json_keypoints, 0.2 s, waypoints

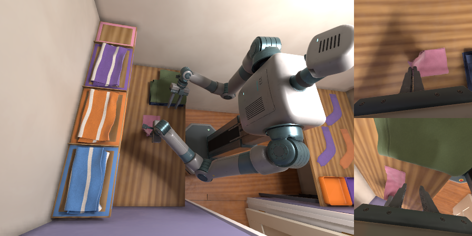R 428 -159 107, 23 56 -80, -96 1 -27, 44. L 561 55 91, 18 -9 -98, 0 -100 9, 4. Base. Camera 584 338 1202, -16 -35 -92, -98 -1 17
{"right": {"points": [400.7, -226.4, 202.7, 459.1, -159.6, 115.6, 397.0, -159.2, 98.2]}, "left": {"points": [538.5, 65.3, 208.6, 560.5, 42.9, 92.1, 560.5, 67.2, 90.0]}, "base": [0.0, 0.0, 0.000]}

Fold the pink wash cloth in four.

{"right": {"points": [401.8, -226.6, 202.9, 459.2, -159.9, 115.2, 396.9, -159.4, 98.4]}, "left": {"points": [539.3, 51.1, 215.8, 560.2, 27.8, 99.2, 560.3, 53.3, 97.0]}, "base": [0.0, 0.1, -0.001]}
